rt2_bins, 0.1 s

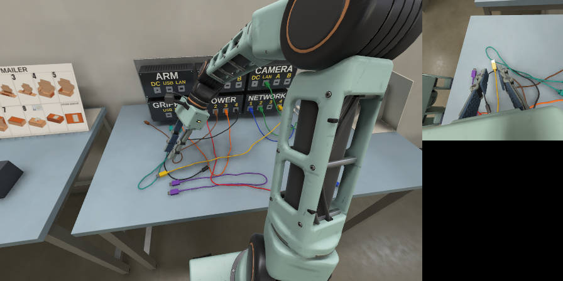R 410 204 115, -22 54 -81, 93 37 0, 27. Base. Head -8 45. Camera 0 124 558, 70 -10 -71, -14 -99 0

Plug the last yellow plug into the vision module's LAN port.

0 126 135 116 128 128 126 200 128 128 128 128 128
